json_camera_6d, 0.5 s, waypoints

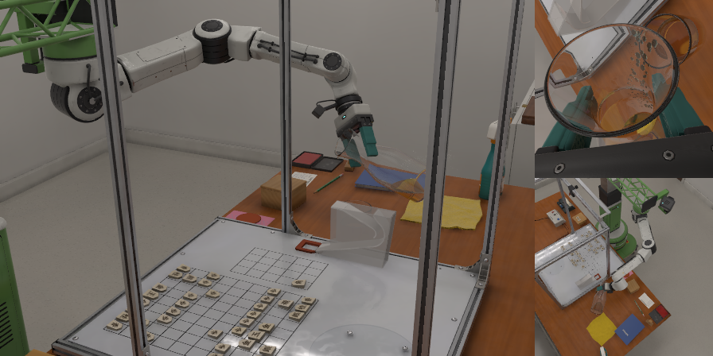R 235 -51 1602, 22 94 -28, -45 35 82, 61. Camera 1497, -2 -92 -38
{"arm": {"position": [0.235, -0.051, 1.602], "rotation": [-0.868, 0.052, -0.494, -0.448, 0.350, 0.823], "gripper": 0.061}}

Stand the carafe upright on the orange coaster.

{"arm": {"position": [0.124, -0.131, 1.627], "rotation": [-0.681, -0.242, -0.692, -0.731, 0.288, 0.619], "gripper": 0.052}}
